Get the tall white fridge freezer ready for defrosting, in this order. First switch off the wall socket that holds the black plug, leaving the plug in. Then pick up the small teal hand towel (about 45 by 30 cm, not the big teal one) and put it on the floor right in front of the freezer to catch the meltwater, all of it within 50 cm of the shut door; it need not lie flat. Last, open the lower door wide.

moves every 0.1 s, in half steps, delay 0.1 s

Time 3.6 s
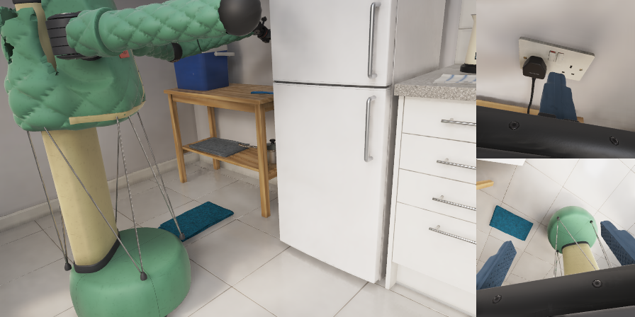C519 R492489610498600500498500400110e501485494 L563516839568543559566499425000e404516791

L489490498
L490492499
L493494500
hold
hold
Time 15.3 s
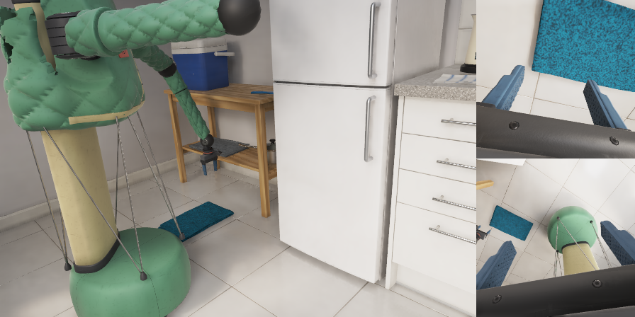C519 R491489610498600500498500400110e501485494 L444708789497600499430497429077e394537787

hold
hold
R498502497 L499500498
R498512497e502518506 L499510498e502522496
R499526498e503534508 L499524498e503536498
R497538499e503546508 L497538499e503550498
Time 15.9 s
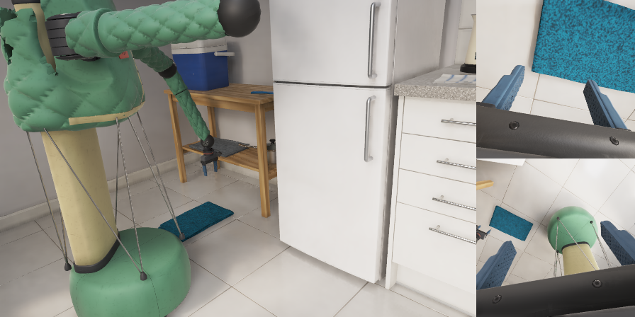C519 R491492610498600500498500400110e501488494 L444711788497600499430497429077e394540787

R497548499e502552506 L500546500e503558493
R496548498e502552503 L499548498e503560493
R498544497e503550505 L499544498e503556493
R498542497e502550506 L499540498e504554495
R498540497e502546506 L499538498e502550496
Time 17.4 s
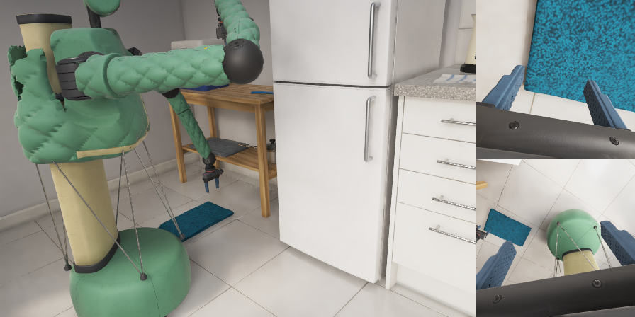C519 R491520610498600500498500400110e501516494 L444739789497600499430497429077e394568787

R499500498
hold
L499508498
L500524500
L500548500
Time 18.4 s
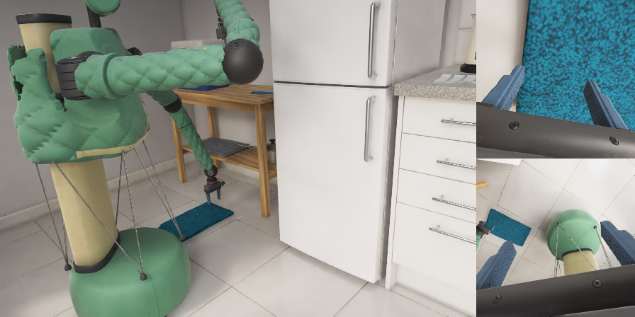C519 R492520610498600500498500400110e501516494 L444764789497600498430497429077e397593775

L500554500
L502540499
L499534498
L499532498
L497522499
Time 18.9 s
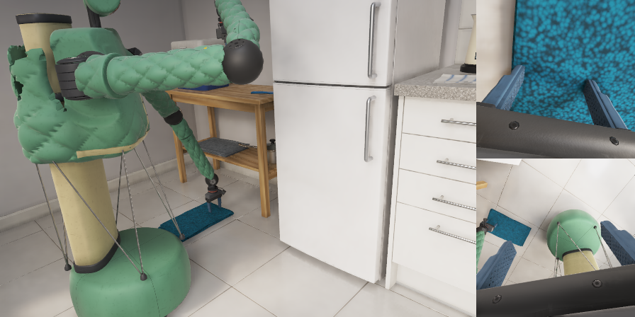C519 R491520610498600500498500400110e501516494 L444776789497600499430497429077e397606765

L499510498500500500487
hold
L499510498
hold
L502508499500502500490
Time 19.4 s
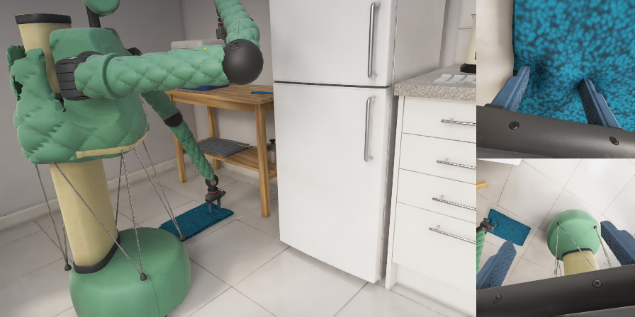C519 R491520610498600500498500400110e501516494 L444776789497600498430497429065e397607765

L499510498502500499490e510518482
L498510497502500499493e510518482
Le505518482
L501510497500500500490
L501510497500500500490
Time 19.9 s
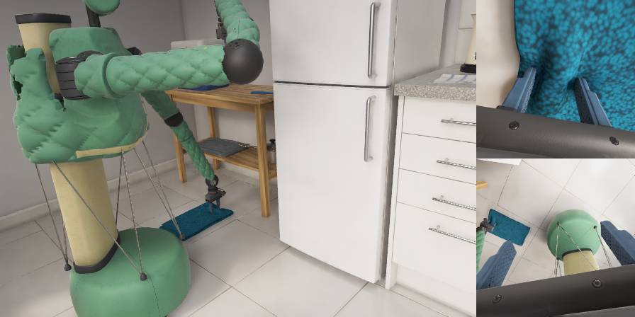C519 R491520610498600500498500400110e501516494 L444777789497600498430496429043e398607764

L499510496501500497493
hold
hold
L501512497500500500504
hold
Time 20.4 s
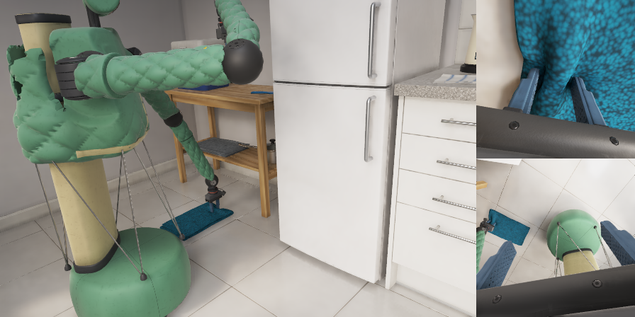C519 R491520610498600500498500400110e501516494 L444777789497600498430496429043e398607764

L499510496502500499500
hold
hold
L501510497502500499490
L501512497502500499490
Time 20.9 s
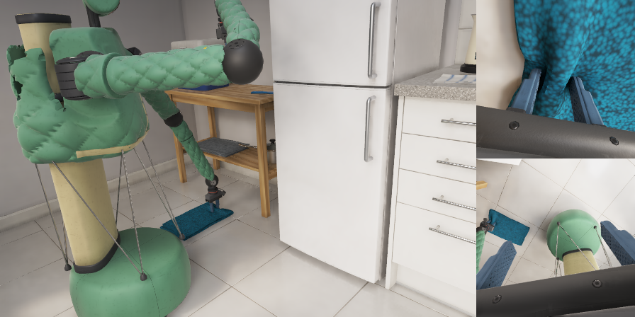C519 R491520610498600500498500400110e501516494 L444777789497600498430497429035e398607764

L501512497500500500490
L499512496500500500490
hold
hold
L499512496501502497490
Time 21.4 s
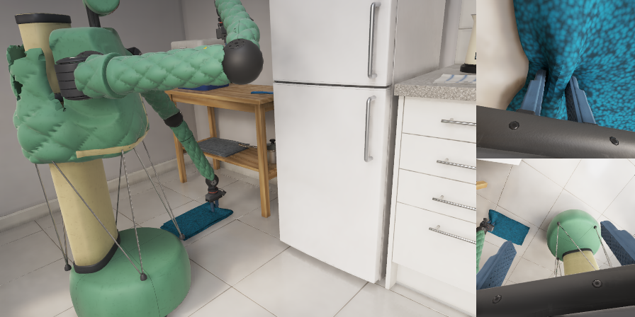C519 R491520610498600500498500400110e501516494 L444776789497600498430496429026e398607764

L499514496501502497490
L498514494502500499490
L500512493500500500490
L501514494500500500491
L501514494502500499491
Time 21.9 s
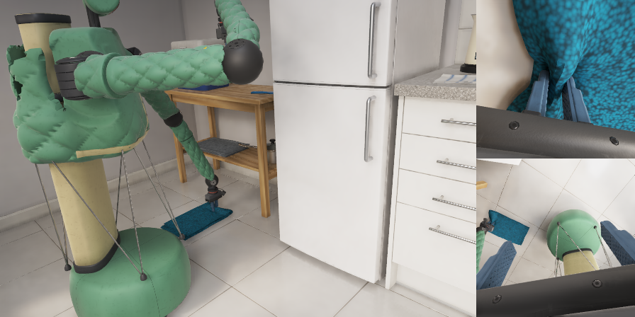C519 R491520610498600500498500400110e501516495 L444776789497600498430496429018e398607764

L501512494502500499491
L501514494500500500491
L501514494499500498491
L501512494501500497491
hold
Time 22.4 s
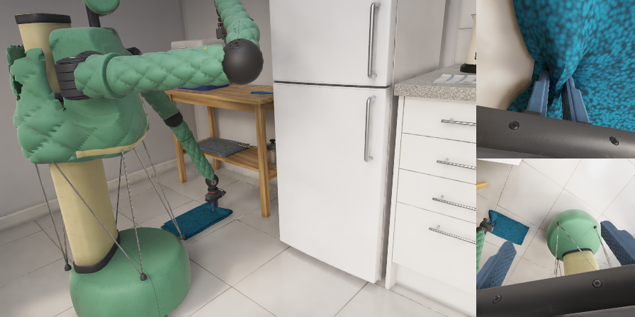C519 R491520610498600500498500400110e501516495 L444776789497600498430497429017e398607764

hold
L496494491
L491472487
L488440482
L483410478e501406564
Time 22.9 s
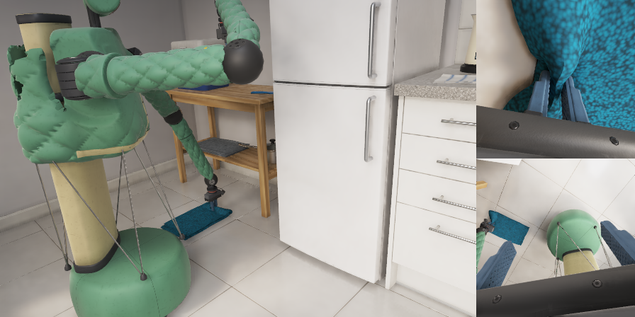C519 R492520610498600500498500400110e501516494 L443771787498600499430498429016e397599770

L483394473
L485394462
L490398452498498501500
L496406443498496501500
L504414433498496501500
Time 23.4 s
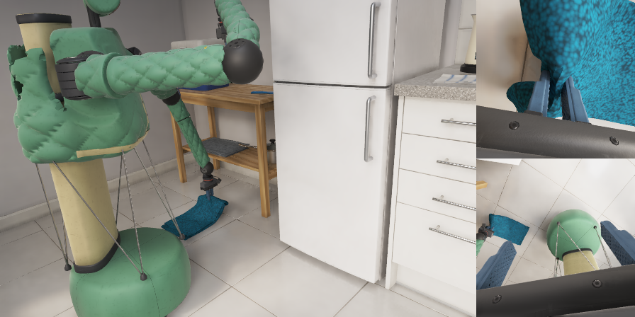C519 R491520610498600500498500400110e501516494 L440746777497600499430497428016e394574785

L511416426500494500500
L516420422500494500500
L516422422500494500500
L519420423499494498500
L518420421499494498500
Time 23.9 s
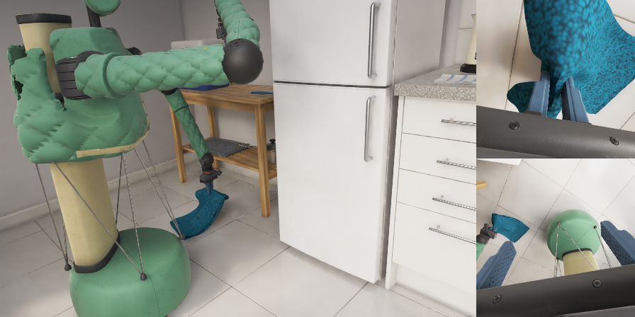C519 R491520610498600500498500400110e501516494 L444726757497600499434498425016e392561790

L517422424500494500500
L518420421500494500500
L517422424500494500500
L516422425498492501500
L516426425498492501500
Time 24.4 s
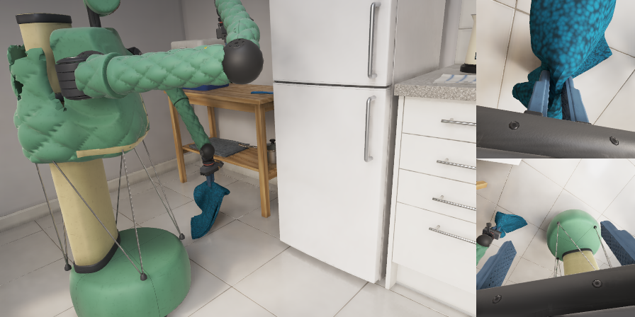C519 R491520610498600500498500400110e501516494 L448706738497600499437497422016e392553792

L517424424500492500500
L517424424500494500500
L517422424500494500500
L515424428500494500500
L513432436500494500500
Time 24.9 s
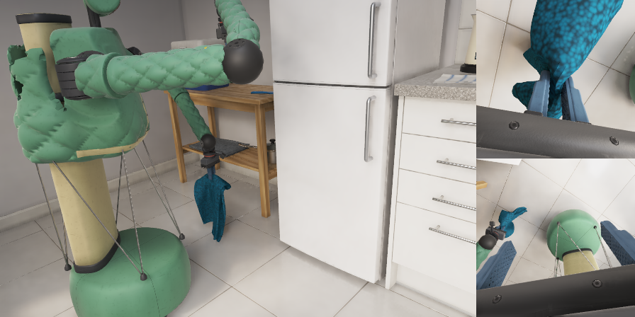C519 R491520610498600500498500400110e501516494 L453687718497600499440498420016e393551792

L512446449500494500500
L508464464
L502480482
L501490494
hold
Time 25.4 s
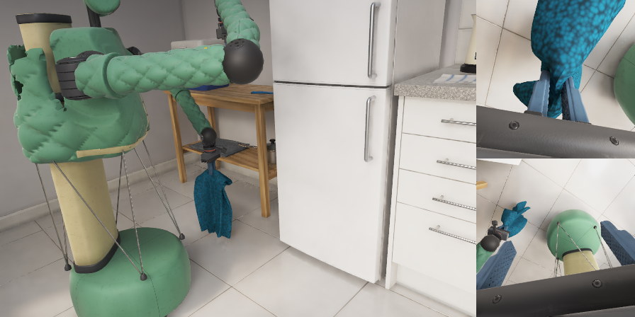C519 R491520610498600500498500400110e501516494 L455679710497600499442497419016e394551792

L500496500499496498500
hold
hold
hold
hold
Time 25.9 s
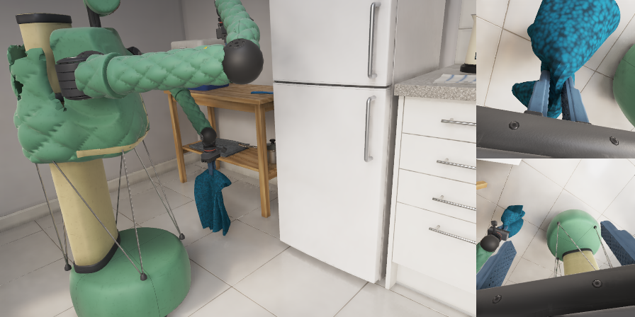C519 R491520610498600500498500400110e501516494 L455679710498600498442497418016e394551792

L499498498
hold
hold
hold
hold
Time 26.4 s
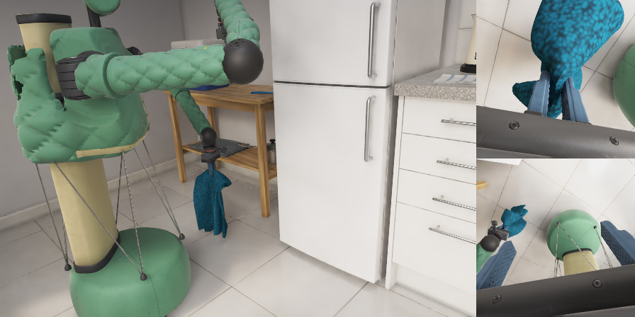C519 R491520610498600500498500400110e501516494 L455679710498600498442497418016e394551792

hold
L508494483498494501500
L519490459497488499500
L533486430496484501500e531554482
L541484413493482500500e542568473
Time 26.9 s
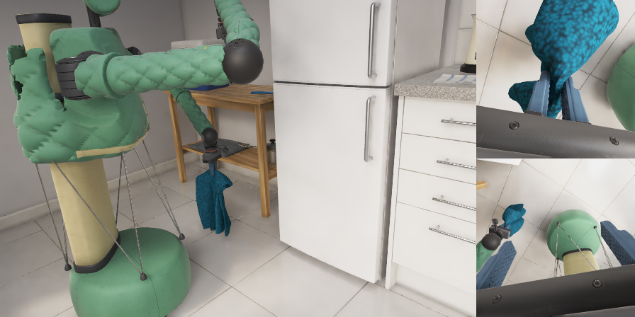C519 R491520610498600500498500400110e501516494 L458678702498600496448496415016e397557790

L546482403493480500500
L546482398492478498500
L549478396492478498500
L549478396492478498500
L550478393492478498500
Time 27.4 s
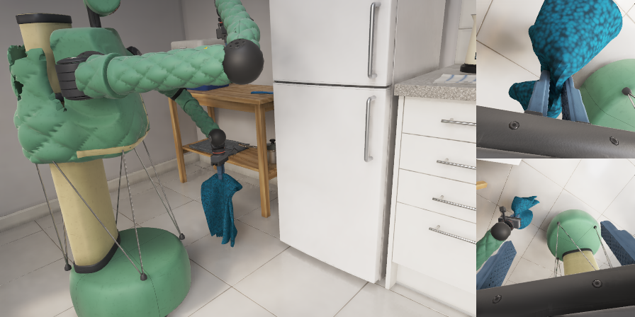C519 R491520610498600500498500400110e501516494 L471674677500599489463490408016e408577781

L548478395490478499500
L549480392490478499500
L549480396492478498500e557572434
L552482397493478500500
L555482397493478500500
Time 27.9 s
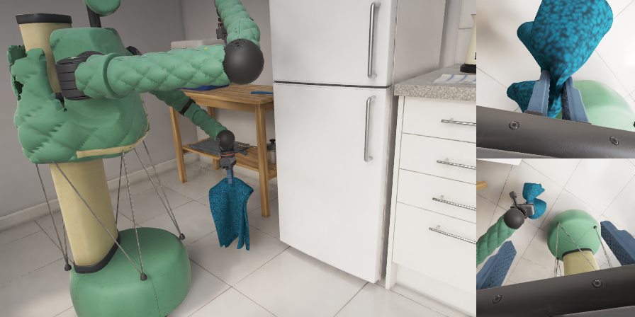C519 R492520610498600500498500400110e501516494 L484670649503598482480483404016e422597765

L559486400490478499500
L563490402492478498500
L566492404492478498500
L567492409492478498500
L571496411490476499500e550544415
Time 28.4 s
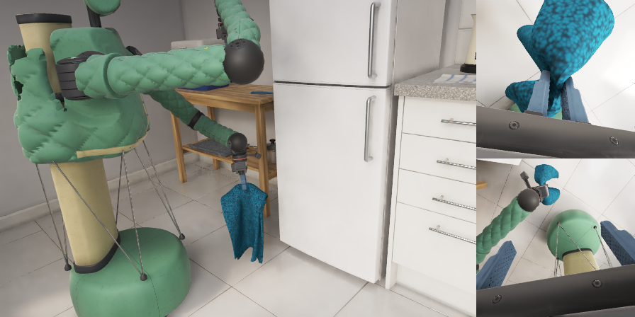C519 R492520610498600500498500400110e501516495 L500668624507597476497476403016e435613744

L571500411490476499500
L572504412492478498500
L575506413491478497500
L576508419491476497500
L580514421492476498500
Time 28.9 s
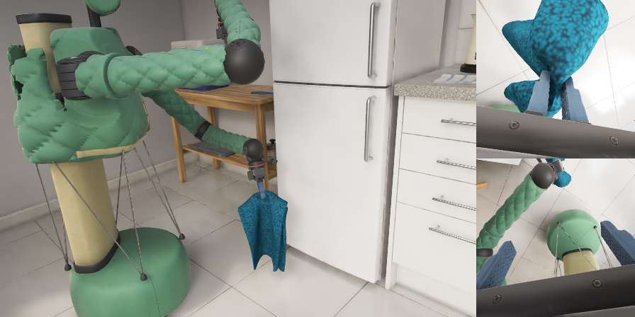C519 R492520610498600500498500400110e501515495 L520671602513595471515469406016e446622721

L584518424492478498500
L583518426492478498500e539516410
L585520425489478498500
L585522425491478497500
L584522431492478498500
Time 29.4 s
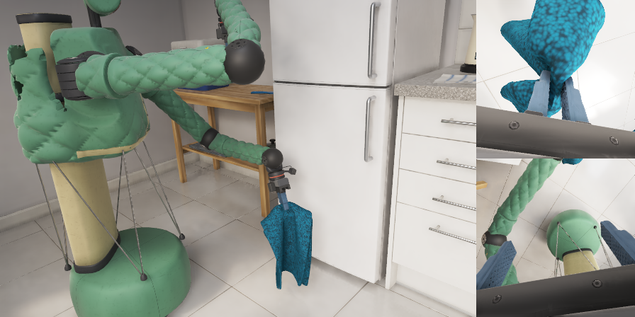C519 R492520610498600500498500400110e501515495 L542677581519592467531462413016e456627697

L582520435492478498500
L583520436492476498500e535496403
L584520438492478498500
L589518435491478497500
L589520435491478497500
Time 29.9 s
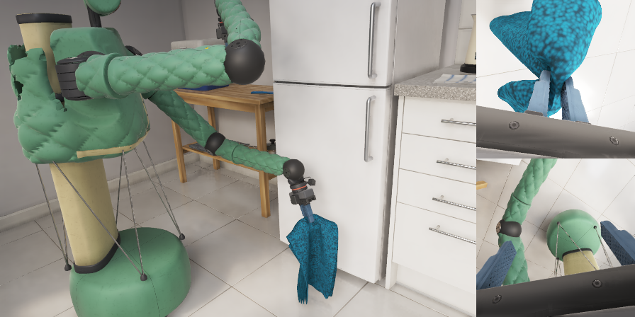C519 R492520609498600500498500400110e501515495 L563684564525590464546457422016e464626672

L588522433491476497500
L582530439490476499500
L565554460493478500500e531466394
L543580489498482501500e521470412
L513594523501488502500
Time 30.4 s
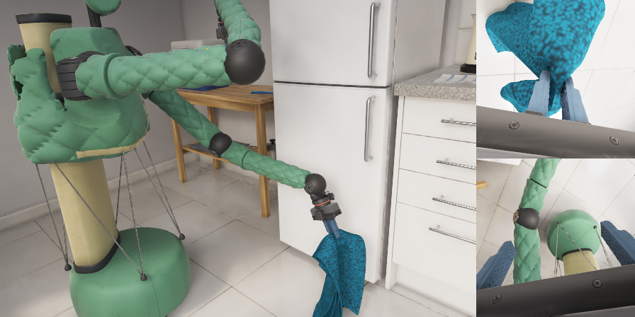C519 R491520609498600501498501400110e501515495 L582697551531588464558453434015e472618646

L483598544503494505500
L470600560506498506500
L466596558506498506500
L464594559506498506500
L460592560506498506500
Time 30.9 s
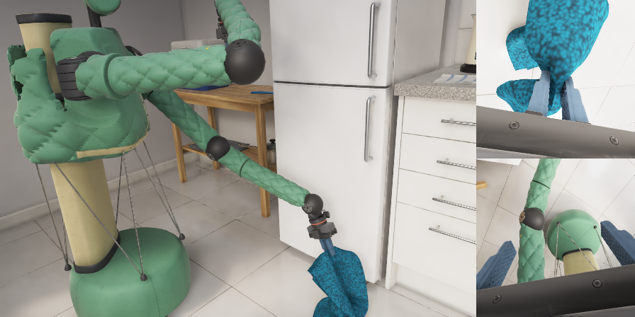C519 R491520609498600501498500400110e501515495 L576723563527591469561458433015e467623644

L456586564506498506500
L452574565507498507500e487512506
L444570568508498509500e485514514
L443560566509498511500
L439554568509500511500
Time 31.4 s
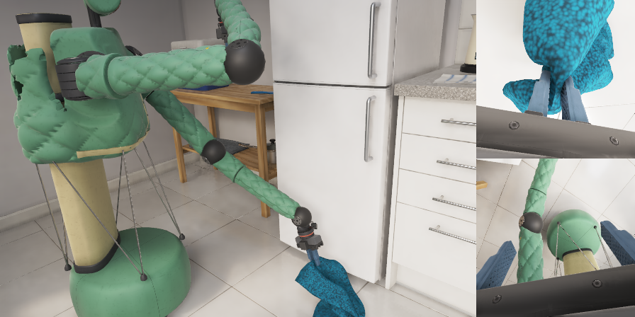C519 R491520609498600501498500400110e501515495 L563744580522594475564466431015e460629651

L439546568509500511500
L436544570511500510500
L434542567511500510500
L432542568508500509500
L432540568508500509500
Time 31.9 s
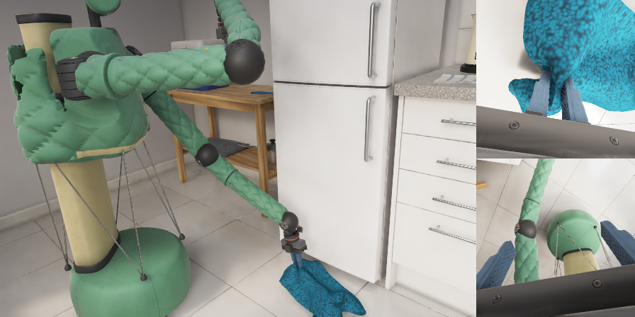C519 R491520609498600501498500400110e501515495 L547756597515597482566476428015e450636664

L430542572510500508500e469518544
L433540570511500510500e474512536
L439540568509500511500e474508526
L443540559508500509500e477506515
L455540551509500506500e488506503
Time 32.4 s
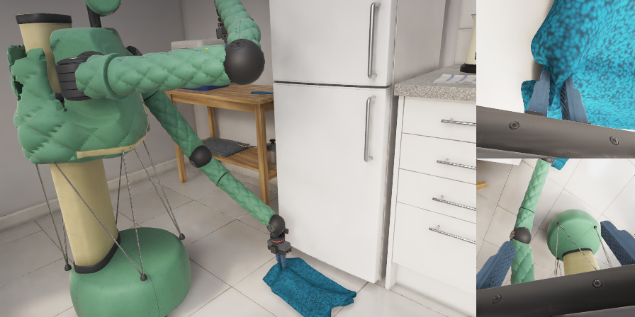C519 R491520610498600500498500400110e501515495 L530767615509599489567486427015e442641676

L464540543509500506500e495504489
L472534530507500507500e501500476
L476528523507500507500e503496472
L484520515e505496475
L489516509501500502540e507498478
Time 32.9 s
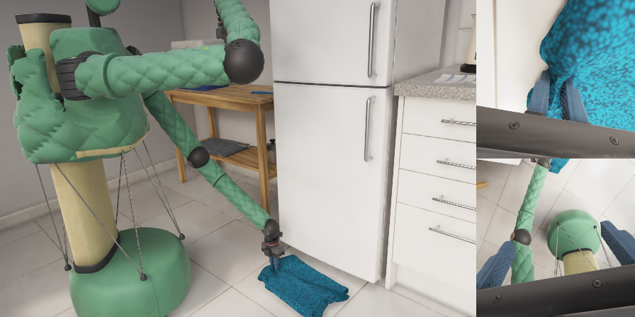C519 R491520610498600500498500400110e501516495 L525774621506600493567491426016e440642676

L491514508502500503540e507498478
L493512507504500502540e510498475
L493512507505500504540e510500475
L499502498501500502535e511496476
Le510498479
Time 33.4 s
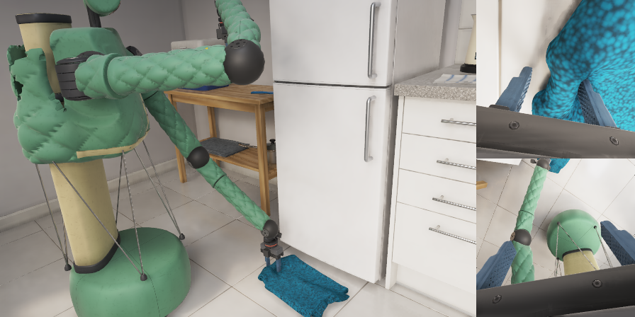C519 R492520610498600500498500400110e501516495 L523776623505600493567491426077e440642675

L501496497
hold
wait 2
R498494501 L501494497
R497486499e499498498 L501486497e510486482
R497474499e501484497 L501474497e509474480
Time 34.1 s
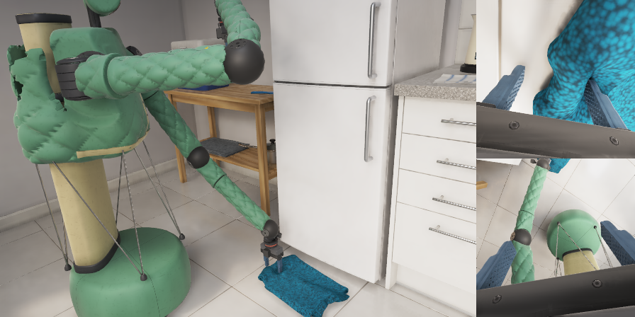C519 R492519610498600500498500400110e501515495 L523776623505600493567492426077e440641676

R497462499e499472496 L502460499e509460480
R496454501e499464498 L500450500e506456487
R497442499e500456500 L500440500e504452495
R498442501e500458500 L497442499e504454495
R498448501e499460498 L498448501e505454490
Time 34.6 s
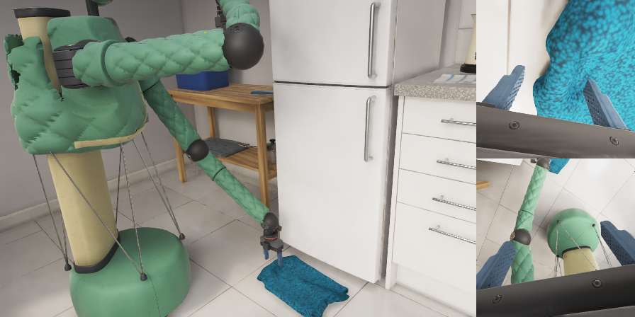C519 R492507610498600500498500400110e501503495 L523763622505600493567492426077e439630677

R497450499e499462498 L500448500e506454487
R497452499e501464497 L500450500e507454486
R497452499e501462497 L500450500e509452485
R497452499e501462497 L500452500e509452485
R497452499e501462497 L499450498e507452486
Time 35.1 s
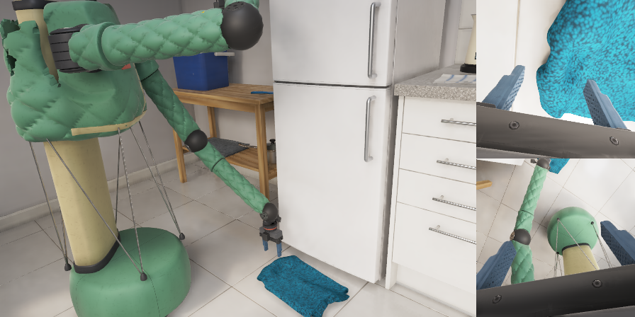C519 R492495609498600500498500400110e501491495 L524751622505600493567492426077e439618677

R498452501e499462498 L499450498e507454486
R498454501e501464497 L500452500e508454483
R497452499e501464497 L500452500e508454483
R496454501e501464497 L498452501e508454483
R497452499e501462497 L498452501e508452483
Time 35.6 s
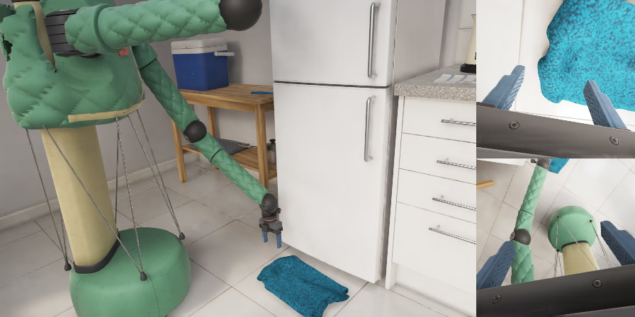C519 R492483610498600500498500400110e501478495 L524739622505600493567492426077e439606677

R497458499e499468496 L498458501e512452478
R497466499e499474496 L499464498e513454472
R497482499e499488496 L499480498e511472473
hold
L498496501
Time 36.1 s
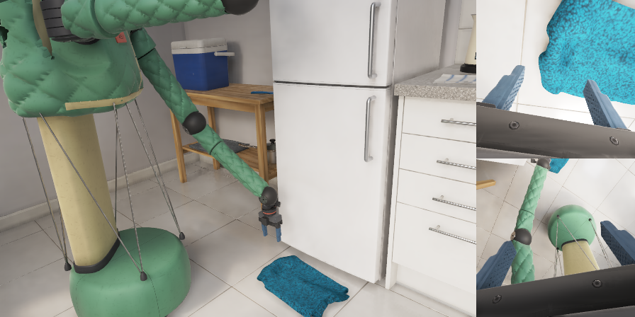C519 R491476609498600500498500400110e501472495 L524733622505600493567492426077e440598674

R498494501
hold
hold
L503478491504502495500
L507458478507504488500
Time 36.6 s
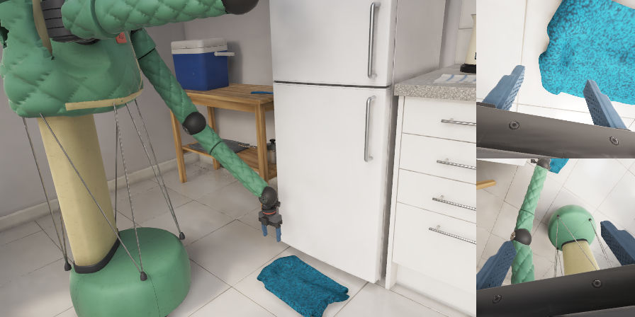C519 R492476610498600500498500400110e501471495 L524731622506600494567491426077e439598676

L512436464510506482500
L515420454511506476500
L520406446513508472500
L522404445515510471500e504496509
L523404444515510471500e511494502
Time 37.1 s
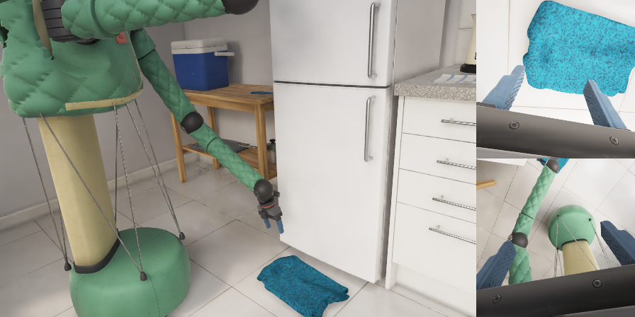C519 R491476610498600500498500400110e501471495 L528711610527596503559486420077e436598683

L523402444515510471500e514494496
L523404447515510471500e515496490
L528402448516510470500e519494485
L532402450516510470500e524492482
L536398453515510469503e527488480
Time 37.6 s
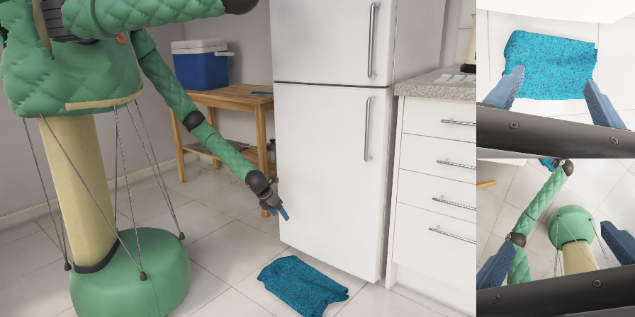C519 R492476610498600500498500400110e501471495 L535686596551585512547484413077e440597683

L542400458515510469500e532486479
L550400460515510471495e537482476
L556400461515510471500e543480474
L559402466515508469489e545476473
L561404470515510469500e547476474
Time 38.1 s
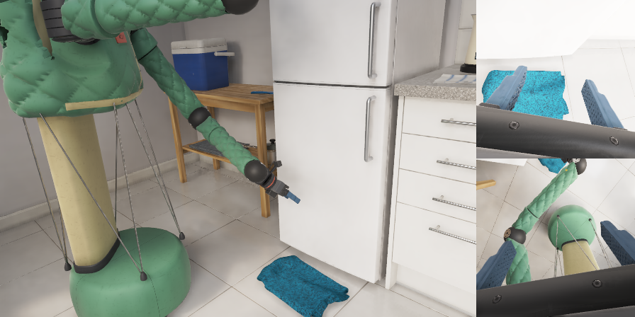C519 R492476609498600500498500400110e501471495 L549662586573566517535485408069e449592679

L567402471515510469497e550472474
L567410475515510471500e547470474
L570412476515510471497e548468471
L573410476515510471500e551466472
L570410476513510472496e551464472
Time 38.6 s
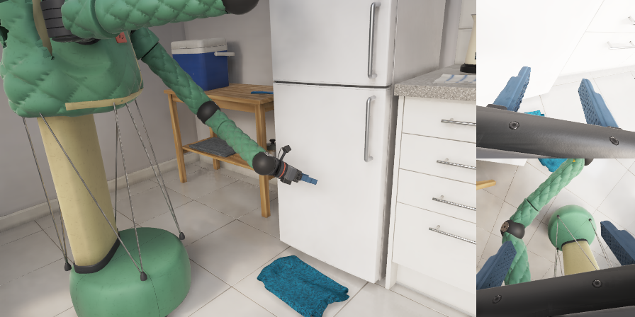C519 R492476609498600500498500400110e501471495 L567638579589542517523490403063e461584674

L570406476513510472500e551462472
L568406477515510471500e549460473
L568408480513508472500e547460474
L563416483511508473496e543460474
L549434487510508479500
